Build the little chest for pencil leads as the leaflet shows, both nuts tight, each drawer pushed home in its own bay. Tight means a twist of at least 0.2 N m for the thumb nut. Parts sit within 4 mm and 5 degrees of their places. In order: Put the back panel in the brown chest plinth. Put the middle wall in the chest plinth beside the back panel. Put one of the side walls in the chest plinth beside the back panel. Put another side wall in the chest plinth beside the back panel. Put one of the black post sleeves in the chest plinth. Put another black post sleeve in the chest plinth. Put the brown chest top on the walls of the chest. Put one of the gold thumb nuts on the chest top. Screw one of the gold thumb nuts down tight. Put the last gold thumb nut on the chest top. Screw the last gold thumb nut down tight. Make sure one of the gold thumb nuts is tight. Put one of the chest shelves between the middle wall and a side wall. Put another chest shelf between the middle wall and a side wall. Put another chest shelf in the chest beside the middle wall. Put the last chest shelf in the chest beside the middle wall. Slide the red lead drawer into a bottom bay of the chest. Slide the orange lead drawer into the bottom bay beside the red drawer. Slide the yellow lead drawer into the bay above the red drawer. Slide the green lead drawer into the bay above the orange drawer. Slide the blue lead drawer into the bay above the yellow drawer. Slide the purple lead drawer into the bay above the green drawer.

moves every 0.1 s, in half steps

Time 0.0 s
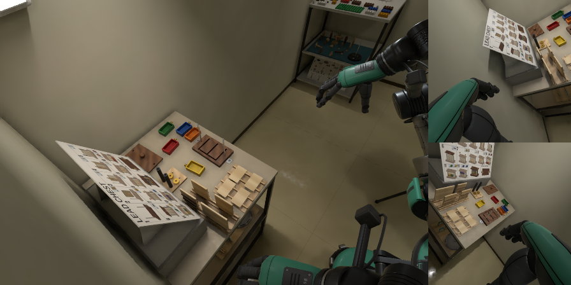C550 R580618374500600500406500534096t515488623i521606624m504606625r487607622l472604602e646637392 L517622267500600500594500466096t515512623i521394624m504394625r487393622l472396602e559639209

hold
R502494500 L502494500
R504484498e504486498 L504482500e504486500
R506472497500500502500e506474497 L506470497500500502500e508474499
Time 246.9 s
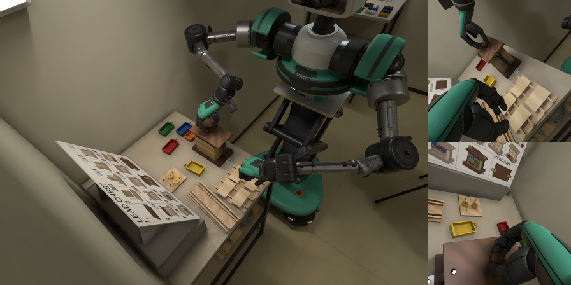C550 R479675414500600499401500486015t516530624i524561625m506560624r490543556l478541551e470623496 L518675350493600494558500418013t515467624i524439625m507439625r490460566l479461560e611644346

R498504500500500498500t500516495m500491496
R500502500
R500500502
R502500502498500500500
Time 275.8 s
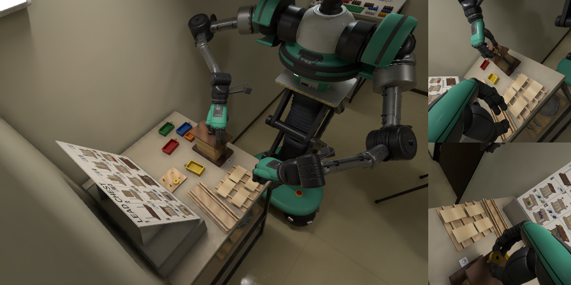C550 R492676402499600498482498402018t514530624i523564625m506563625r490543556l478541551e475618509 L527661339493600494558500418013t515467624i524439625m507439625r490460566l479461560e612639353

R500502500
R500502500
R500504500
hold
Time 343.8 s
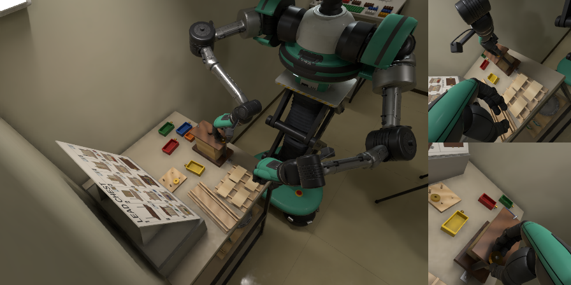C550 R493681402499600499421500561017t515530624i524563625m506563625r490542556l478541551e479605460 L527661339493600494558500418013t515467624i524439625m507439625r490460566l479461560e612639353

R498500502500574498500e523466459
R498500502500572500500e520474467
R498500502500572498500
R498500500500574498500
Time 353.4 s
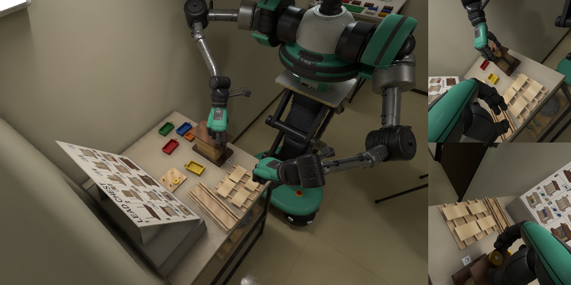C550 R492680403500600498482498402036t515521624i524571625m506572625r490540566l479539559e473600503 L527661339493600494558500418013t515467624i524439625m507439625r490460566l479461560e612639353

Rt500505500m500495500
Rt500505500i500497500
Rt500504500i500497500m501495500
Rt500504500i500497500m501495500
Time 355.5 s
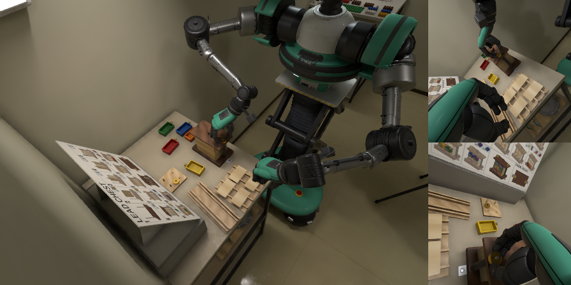C550 R492680403500600498401499485017t514530624i524563625m506562625r490541558l479540552e474608476 L527661339493600494558499418013t515467624i524439625m507439625r490460566l479461560e612639353

R500500498502574500500r499501499l500501499
R498500498502574500500e519502441
R498500500500574500500e521480443
R498500500500574500500t503515496i499496499r500501499e522466447
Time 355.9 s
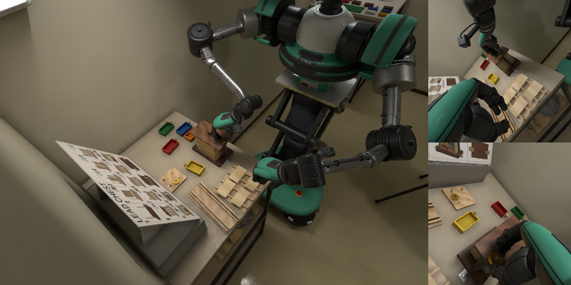C550 R493680402499600498408500539017t514530624i524563625m506562625r490542557l478541552e478608464 L527661339493600494558500418013t515467624i524439625m507439625r490460566l479461560e612639353

R498500500500574498500e522466451
R498500500500574498500e523466457
R498500500500574498500e524468461
R496500500500574498500
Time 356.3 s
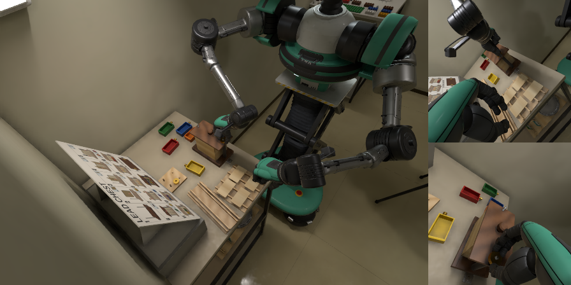C550 R493681402499600499442500581017t515530624i524563625m506561625r490543556l478542551e482600454 L527661339493600494558500418013t515467624i524439625m507439625r490460566l479461560e612639353

R496500500500574498500e507508487
R498500500500574498500
R498500500500576498500
R498500500500576498500
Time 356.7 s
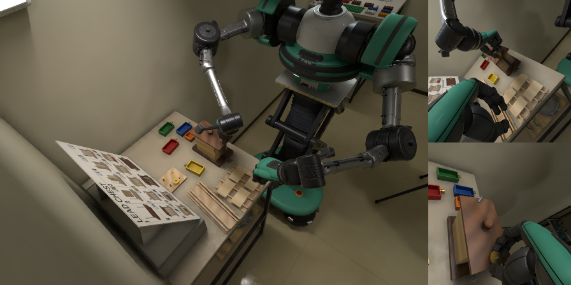C550 R493681402499600499494501600017t515530624i523563625m506562625r490543556l478541551e483604453 L527661339493600494558500418013t515467624i524439625m507439625r490460566l479461560e612639353

R498500500500574498500
R498500500500574498500
R498500500498574498500
R498500502498574498500
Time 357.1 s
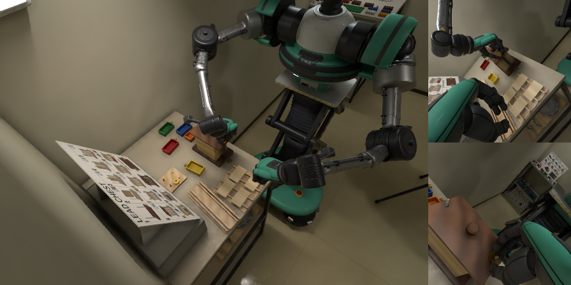C550 R493681402499600500547501588017t515530624i524563625m506562625r490543556l478541551e481607456 L527661339493600494558500418013t515467624i524439625m507439625r490460566l479461560e612639353

R498500502498574498500
R498500502500576498500e481500541
R498500502500576498500
R500500502498574500500e479510559
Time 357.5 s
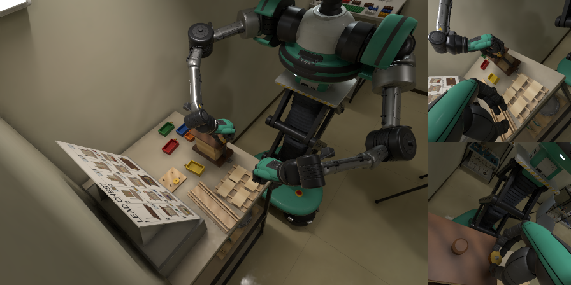C550 R492681402499600500587501550017t514530624i523563625m506562625r490543556l478541551e477608464 L527661339493600494558500418013t515467624i524439625m507439625r490460566l479461560e612639353

R500500502498574500500
R500500502498574498500
R500500502498574498500
R500500502498574498500
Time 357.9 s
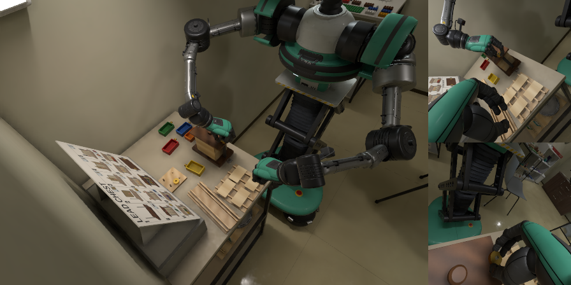C550 R492681402499600500600501497017t514530624i523563625m506562625r490543556l478541551e473609478 L527661339493600494558500418013t515467624i524439625m507439625r490460566l479461560e612639353

R502500502498574498500
R502500502498572498500
R502500502498564498500
R502500502498550498500t504515496
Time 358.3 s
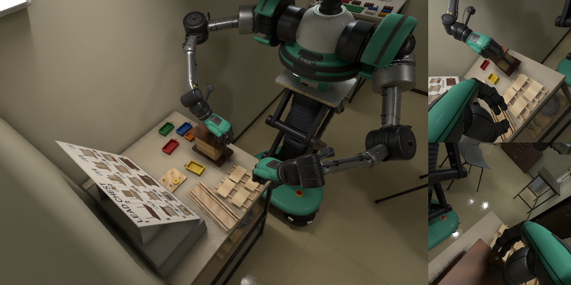C550 R492681402499600500585501448017t514530624i523563625m506562625r490543556l478541551e472608491 L527661339493600494558500418013t515467624i524439625m507439625r490460566l479461560e612639353

R502500502498534498500
Re500490514
hold
R504500502
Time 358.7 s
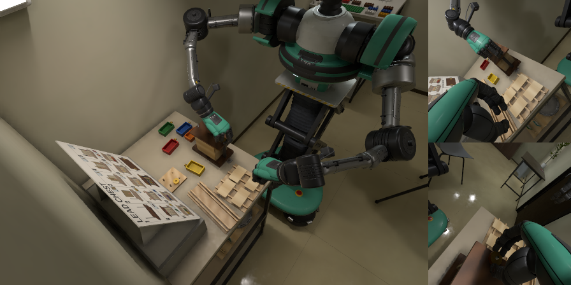C550 R492681402500600499577500436017t513530624i523563625m506562625r490543556l478541551e472607494 L527661339493600494558500418013t515467624i524439625m507439625r490460566l479461560e612639353

Rt506515496m499492497
Rt504509497i500498499m499495498
Rt501502500i500499500m500499500
Rt500499500i500501500m501501500
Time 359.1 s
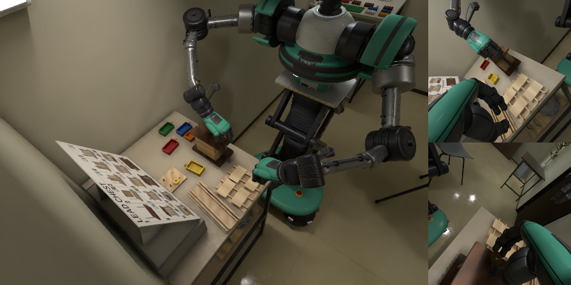C550 R492681402500600499577499436018t513529624i524563625m506562625r490543556l478541551e472607495 L527661339493600494558500418013t515467624i524439625m507439625r490460566l479461560e612639352

Rt500499500i500502500m501502500
Rt500499500i500503500m500503500
Rt501498500i500503500m500503500
Rt501494500i500507501m500508500r500499502l500499502
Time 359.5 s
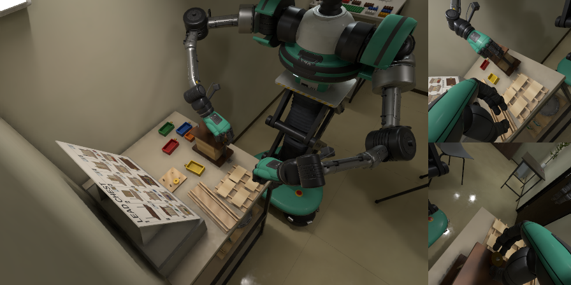C550 R492681402500600499577499436024t513527625i524566625m506565625r490543556l478541551e472607495 L527661339493600494558500418013t515467624i524439625m507439625r490460566l479461560e612639352

Rt502493500r500497503l501497503
Rt502496500i500504500r500498506l500498505
Rt501499500r500499504l500500504
Rr500500503l500500503
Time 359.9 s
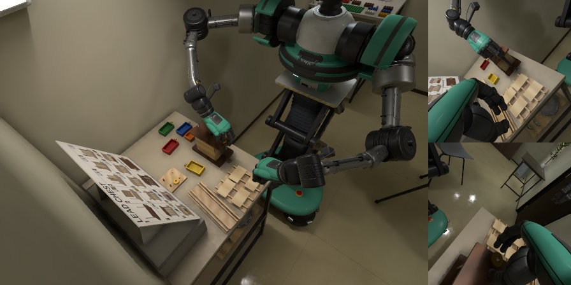C550 R492681402500600499577499436036t515521625i524572625m506572625r490540562l478539556e472607495 L527661339493600494558500418013t515467624i524439625m507439625r490460566l479461560e612639352

Rr500500502
Rr500500502l500500502
Rr500500502
R500498500500494502500r500500502l501500502
R500498500500478502500r500500502
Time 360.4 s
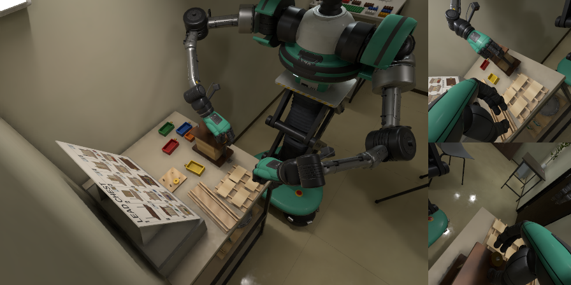C550 R492681402500600499578500437035t515521625i524572625m506572625r490540565l478539559e472606494 L527661339493600494558500418013t515467624i524439625m507439625r490460566l479461560e612639352

R498500500500460500500
R498500500502438500500
R500500500502424500500
R502500500500418502500
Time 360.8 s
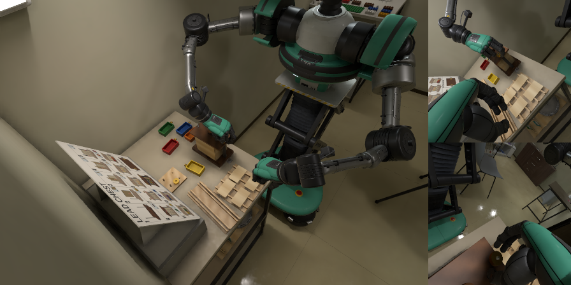C550 R492681402500600499597500475035t515521625i524572625m506572625r490540566l479539560e472609484 L527661339493600494558500418013t515467624i524439625m507439625r490460566l479461560e612639352

R502500500500418502500
R500498500502418502500
R500498500502418502500
R500500500502418502500
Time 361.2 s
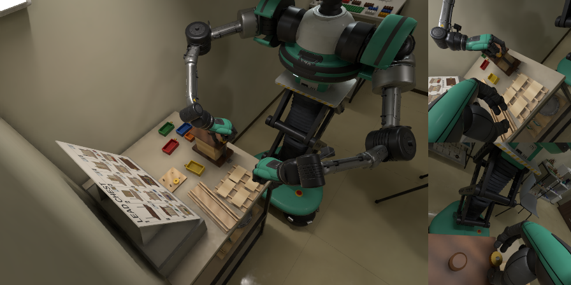C550 R492680402500600499593501536035t515521625i524572625m506572625r490540566l479539560e476610469 L527661339493600494558499418013t515467624i524439625m507439625r490460566l479461560e612639352

R500500500502418502500e525490437
R500500500502416502500
R500500500500416502500
R500502500500418504500
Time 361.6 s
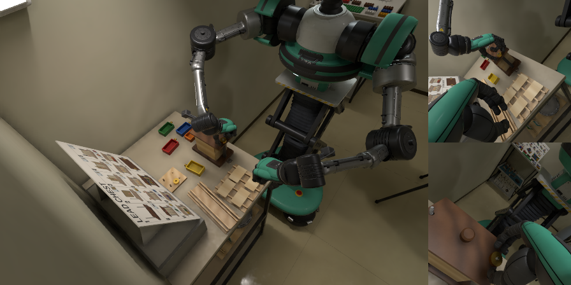C550 R492681402500600499554501584035t515521625i524572625m506572625r490540566l479539560e480608458 L527661339493600494558500418013t515467624i524439625m507439625r490460566l479461560e612639353

R500498500500418504500
R500498500502418502500e515468474
R500498500502418502500e514458478
R500498500500418502500
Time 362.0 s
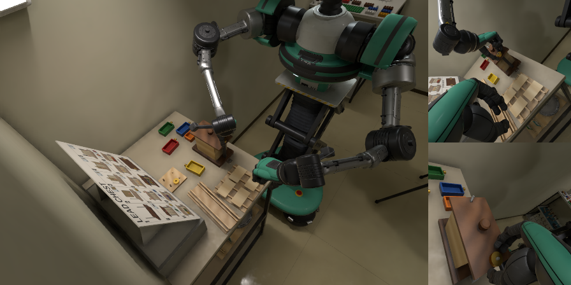C550 R492681402499600499495501600035t515521625i524572625m506572625r490540566l479539560e483603452 L527661339493600494558500418013t515467624i524439625m507439625r490460566l479461560e612639353

R500498500500418502500
R500498502500420502500
R500500502500420502500
R500500500500418502500
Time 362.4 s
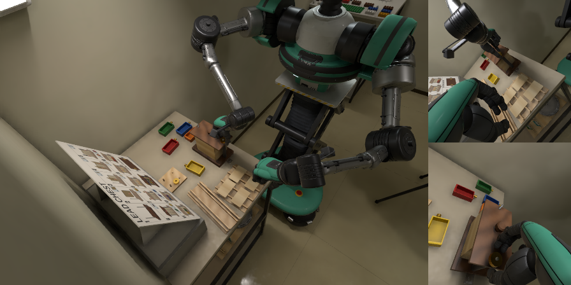C550 R492681402499600498438501578035t515521625i524572625m506572625r490540566l479539560e483597454 L527661339493600494558500418013t515467624i524439625m507439625r490460566l479461560e612639352

R502500500502418502500
R502500500502420502500
R500500500500420500500
R500498500500420500500
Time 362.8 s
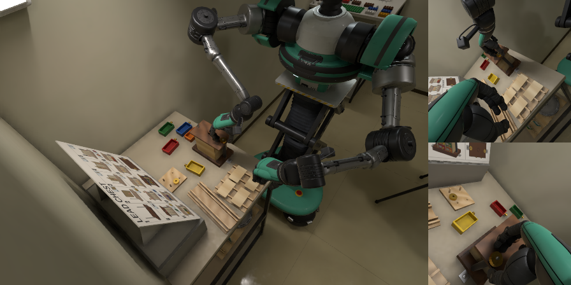C550 R492681402499600499404499528035t515521625i524572625m506572625r490540566l479539560e481592460 L527661339493600494558500418013t515467624i524439625m507439625r490460566l479461560e612639352

R500498502500420500500
R502498502500418500500
R502500502500418500500e475506576
R500500502500420500500e471530592
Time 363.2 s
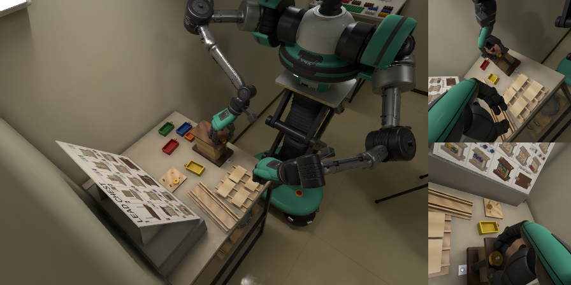C550 R493681402500600499406499466035t515521625i524572625m506572625r490540566l479539560e476590473 L527661339493600494558500418013t515467624i524439625m507439625r490460566l479461560e612639353

R498500502498420500500e475538598 Le502496500
R498502502498418500500e484542599
R498496500498420500500e493538595
R500502502500424500500e498538581
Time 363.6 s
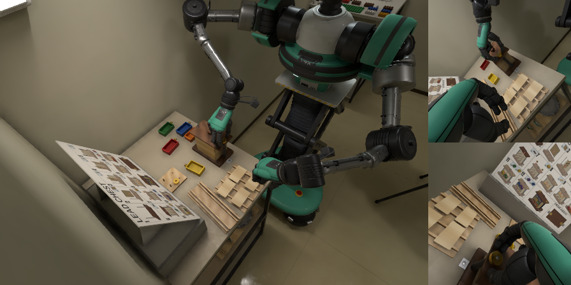C550 R492681402499600499437499423035t515521625i524572625m506572625r490540566l479539560e473598493 L527661339493600494558500418013t515467624i524439625m507439625r490460566l479461560e612639352

R496496500498432500500e503520560
R498500502500446500500e503516542
R496498500500464500500
R498500500500484498500
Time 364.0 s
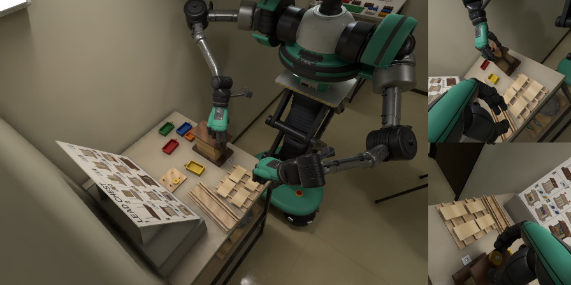C550 R492680403499600499481499402035t515521625i524572625m506572625r490540566l479539560e473601502 L527661339493600494558500418013t515467624i524439625m507439625r490460566l479461560e612639352

hold
hold
hold
hold
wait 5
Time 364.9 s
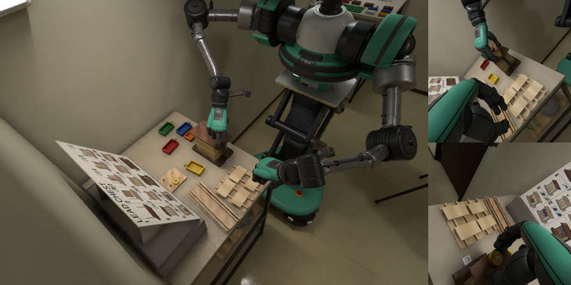C550 R492680403500600499482499402035t515521625i524572625m506572625r490540566l479539560e473601503 L527661339493600494558500418013t515467624i524439625m507439625r490460566l479461560e612639352

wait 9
Rt500506500i500496500m500495500
hold
Ri500496500m500495500
Rt500505500i500496500m500494500
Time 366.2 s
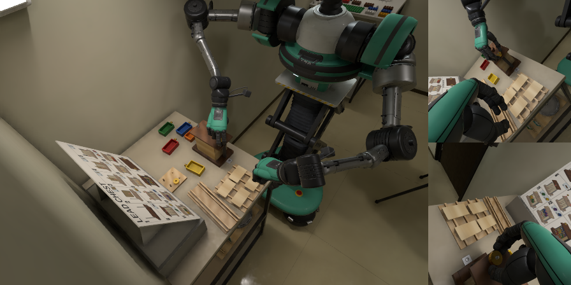C550 R492680403500600499482499402025t515527625i524567625m506567625r490540566l479539560e473601503 L527661339493600494558500418013t515467624i524439625m507439625r490460566l479461560e612639352

Rt500505500i500496500m500495500
Rt500505500i500496500m500494500
Rt500500499i500495500m500500499
Rt500502499i500499500m500498499
Rt501516495i499494498m499491496r500500499l500500499
Rt503529490i498488496m499485494r500500497l500500497
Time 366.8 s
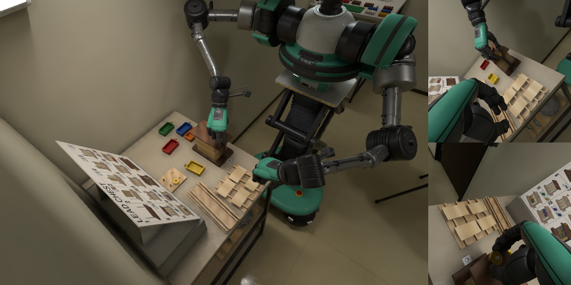C550 R492680403500600499482499402019t515530624i524564625m506564626r490540566l479539559e473601503 L527661339493600494558500418013t515467624i524439625m507439625r490460566l479461560e612639352

Ri498488496
Rr500500497l501500497
Rm500486494r500500497l501501498
Rt502525490l501501498
Rr500500497l500500498
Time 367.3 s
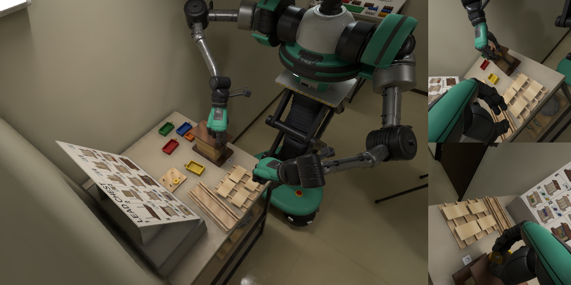C550 R492680403500600499482499402016t515532624i524563625m507564625r490540560l479540555e473601503 L527661339493600494558500418013t515467624i524439625m507439625r490460566l479461560e612639352

hold
R500498500500502500500r500501497l500500498
R500500500500508500500
R500500500500518500500
R500500500500526500500r500501498l500501499
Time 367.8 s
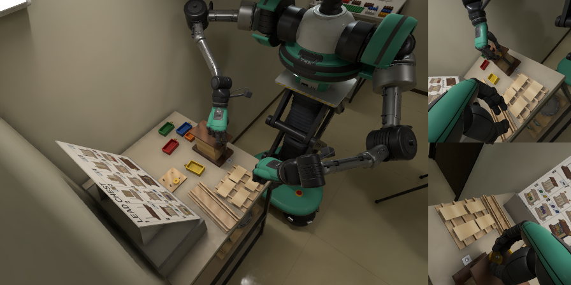C550 R492680403500600499475499403016t515532624i524563625m507564626r490541558l479540553e473602502 L527661339493600494558500418013t515467624i524439625m507439625r490460566l479461560e612639352

R500498500500530500500
R500498498500532500500t504526490i498488496m499485494l500501499
R498500498500532500500t505527489m499484493r499501499l500501499
R498498500500530500500t506529488i497487495m499484493
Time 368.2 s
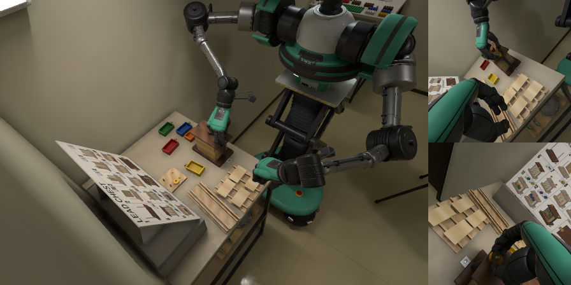C550 R492681403500600499454499411016t513532624i525562625m507563625r490542556l478541551e473603499 L527661339493600494558500418013t515467624i524439625m507439625r490460566l479461560e612639352

R498498500500532500500t507533485i497485494m499482492r499502499
R498500498500532500500t508535483i496484493m499481490
R498498498500532500500m498481491r500501500
R498498500500532500500i496485494
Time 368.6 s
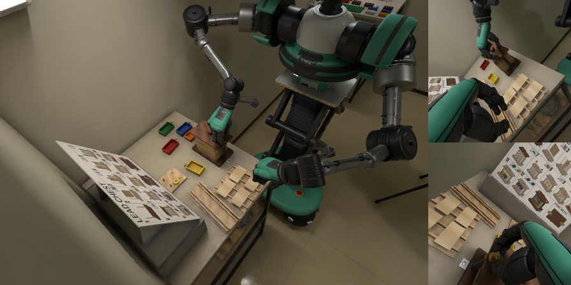C550 R493681402500600499434499425015t512532624i524562625m507563625r490543556l478542551e472605494 L527661339493600494558500418013t515467624i524439625m507439625r490460566l479461560e612639352

R498498500500532502500
R498498500500532502500
R496498500500532500500
R496498500500532500500t510534483i497483493
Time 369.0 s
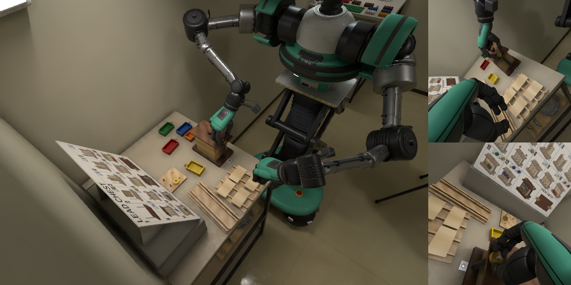C550 R493681402499600498419499442014t512533624i524562625m504562625r490543556l478542551e472606488 L527661339493600494558500418013t515467624i524439625m507439625r490460566l479461560e612639352

R496500500500530500500
R496500500500530500500
R496498500500526500500
R496498500502520500500
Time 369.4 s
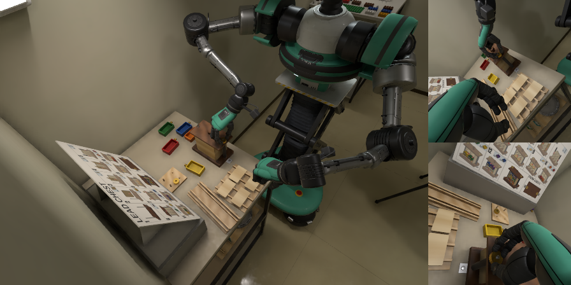C550 R493681402499600498408498460014t512533624i525562625m504561625r490543556l478542551e473607483 L527661339493600494558500418013t515467624i524439625m507439625r490460566l479461560e612639352

R496498500502514500500
hold
hold
hold
Rt511535483i496482493
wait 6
Rt512535483i496482492
hold
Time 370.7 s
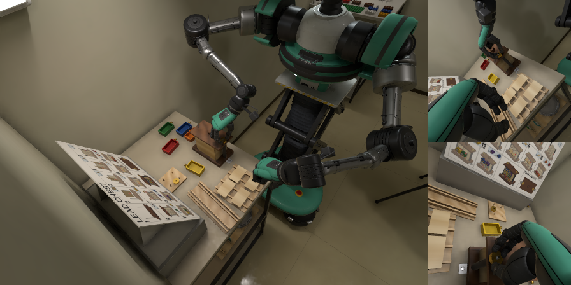C550 R493681402499600499406499465014t512533624i525562625m504561625r490543556l478542551e473607481 L527661339493600494558500418013t515467624i524439625m507439625r490460566l479461560e612639352

hold
R496498502
hold
hold
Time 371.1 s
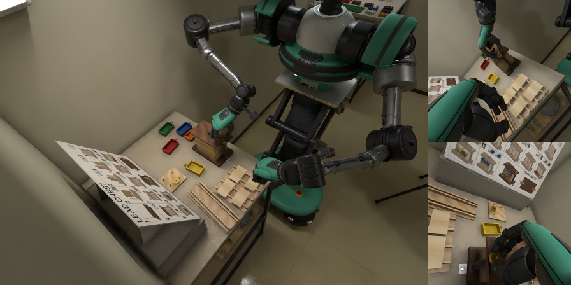C550 R493681402499600499406499465014t513533624i525562625m504561625r490543556l478542551e473607481 L527661339493600494558500418013t515467624i524439625m507439625r490460566l479461560e612639352

hold
R496498502500508500500
R496498502500514500500t513535483i496481492
R496498502500520500500
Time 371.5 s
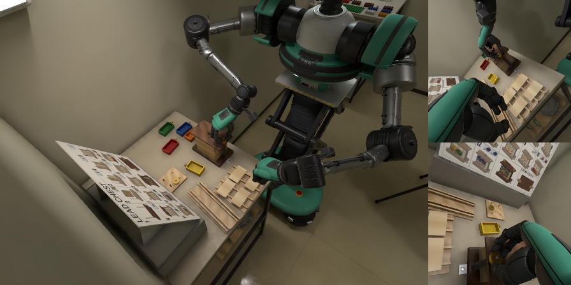C550 R493681402499600498404499471014t513533624i525562625m504561625r490543556l478542551e473608480 L527661339493600494558500418013t515467624i524439625m507439625r490460566l479461560e612639352

R496498502500526500500
R496498500500530500500
R496498500500530500500i495480491m502484492
R496500502500530500500
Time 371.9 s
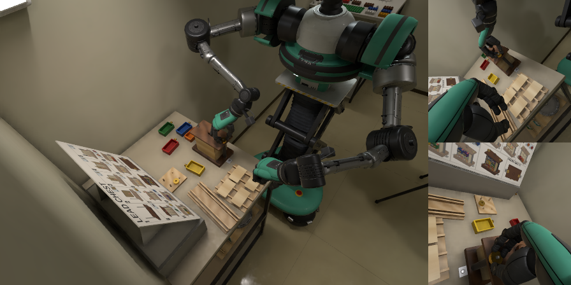C550 R493681402499600498400499491014t513532624i525562625m505562625r490543556l478542551e474609475 L527661339493600494558500418013t515467624i524439625m507439625r490460566l479461560e612639352

R498500502500530500500
R498500500502528500500
R500500498502528498500t513537482m498485493
R500500498500528498500
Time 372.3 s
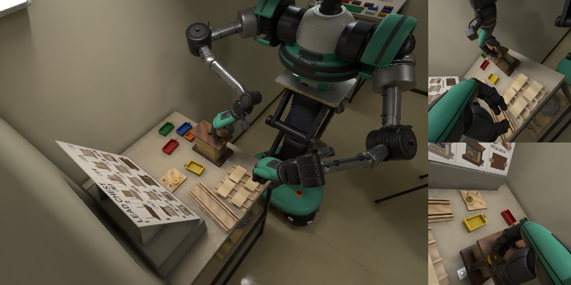C550 R492681403499600499400499510015t512532624i524562625m508561625r490543556l478542551e475611471 L527661339493600494558500418013t515467624i524439625m507439625r490460566l479461560e612639352

R498500498500526500500
R498500498500520500500e506496483
R498500498500516500500
Rt518537482i496481492
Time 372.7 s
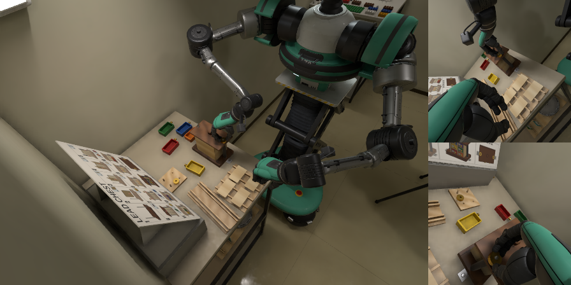C550 R492681403498600499403499525014t510532624i524562624m507562625r490543556l478542551e476611467 L527661339493600494558500418013t515467624i524439625m507439625r490460566l479461560e612638353

hold
R498500498500502498500
hold
Rt520537481i499482493
hold
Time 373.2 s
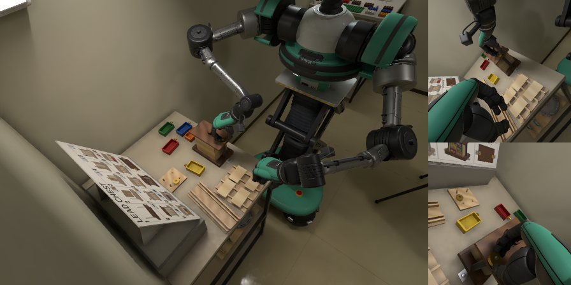C550 R492681403499600498403499525015t510532624i522562624m507561625r490543556l478542551e476611467 L527661339493600494558500418013t515467624i524439625m507439625r490460566l479461560e612638353

hold
Ri497481492
R498500496
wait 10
Rt515534485i498482493m499487494
Rt509516495i499492497m499494497
Rt500499500i499500500m500501500
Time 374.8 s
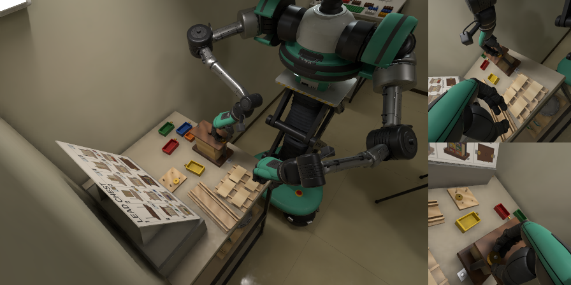C550 R493681403499600499403499526015t512532624i523563625m506560625r490543556l478542551e476611467 L527661339493600494558500418013t515467624i524439625m507439625r490460566l479461560e612638353

Ri499501500
Rt501499500i499502500m501502500
Rt502499500i500503500m500502500
Rt502498500i500504500m500504500
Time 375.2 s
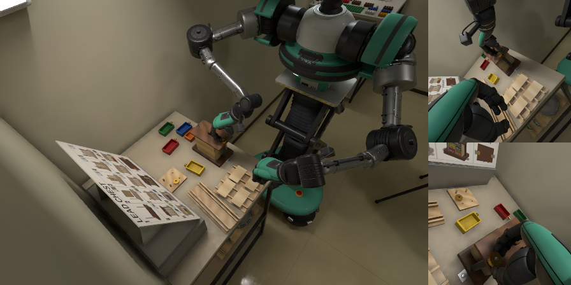C550 R492680403499600498403499526021t510528624i522565625m507563625r490543556l478542551e476611467 L527661339493600494558500418013t515467624i524439625m507439625r490460566l479461560e612638353

Rt504491500i501509501m500510500r500498503l501498502
Rt505491500m500508500l501497503
Rt504494500i501504500r500498507l500499504
Rt501499500i501499500r500500505l500499503
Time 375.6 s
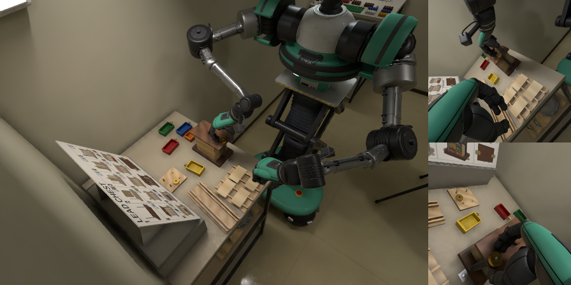C550 R492681402499600498403499526038t515520624i523573625m507572625r490541560l479539554e476611467 L527661339493600494558500418013t515467624i524439625m507439625r490460566l479461560e612638353

Rt500502500r500500503
Ri500499500r500500502l500500502
Rr500500502l500500502
Rr500500502
Rr500500502l501500502
hold
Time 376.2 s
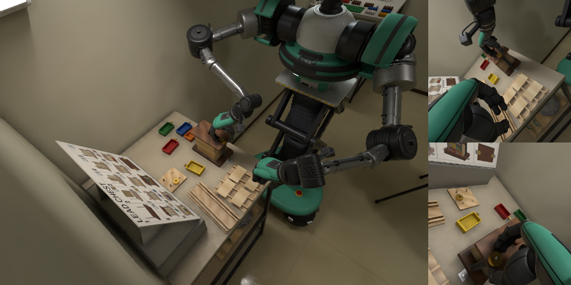C550 R492681402499600499403500526035t515522624i524572625m507572625r490541566l479539559e476611467 L527661339493600494558500418013t515467624i524439625m507439625r490460566l479461560e612638353

Rl500500502
Rl500500501
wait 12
R500486500e499476494
R500472500e501456494
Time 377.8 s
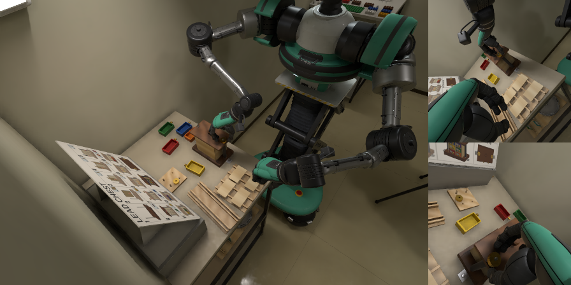C550 R492679402499600498403499526035t515522624i524572625m507572625r490541566l479539560e476609467 L527661339493600494558500418013t515467624i524439625m507439625r490460566l479461560e612639352

R498458498e502450498
R492450497e502448502
R479466492
R462476482500498500500
